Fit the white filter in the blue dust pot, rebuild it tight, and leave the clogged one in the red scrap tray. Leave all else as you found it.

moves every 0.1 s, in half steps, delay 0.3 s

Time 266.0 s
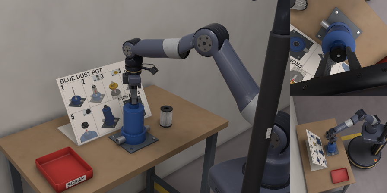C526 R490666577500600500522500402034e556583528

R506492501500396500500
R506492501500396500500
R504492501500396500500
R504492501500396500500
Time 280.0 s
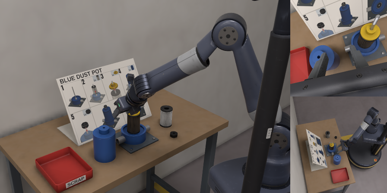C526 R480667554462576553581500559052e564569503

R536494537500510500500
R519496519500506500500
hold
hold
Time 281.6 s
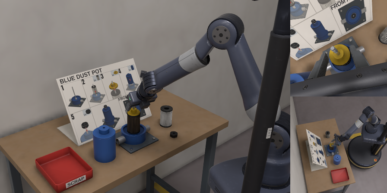C526 R491675577470576557589500546052e563572514

hold
R502500500500500500460
R502500498500500500460
R502498498500500500460
R502498498500500500461
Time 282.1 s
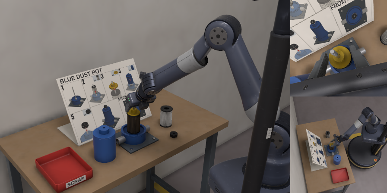C526 R490676579470576557589500546052e561573515

R502498500
hold
hold
hold
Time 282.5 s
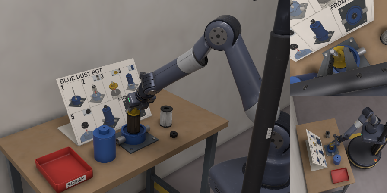C526 R490676578470576557589500546025e561573515

R504480501
R504460501
R504444501
R502436500
R502430500
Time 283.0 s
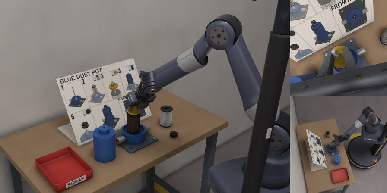C526 R490674578470576557589500546024e562573515

R504432501
R504436503
R508444503
R519470509502504500500
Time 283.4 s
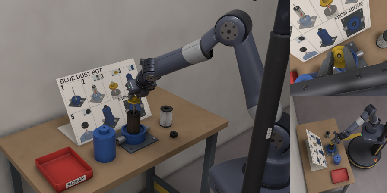C526 R490660578470576557589500546024e568568511

R535498518502508500500
R556524530500510500500
R572540541500512500500
R580548544500514500500
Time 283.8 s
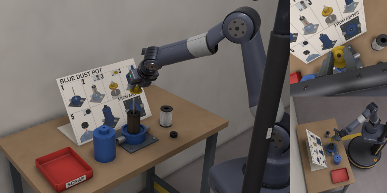C526 R493651580471576558590500544024e573565509

R582550544500514500500
R586550545500514500500
R586550545500514500500
R584550545500514500500
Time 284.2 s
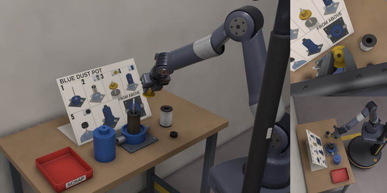C526 R508660589477576561593500536024e576565512

R584550545500514500500
R586550545500514500500
R584550545500516500500
R584550545502516500500
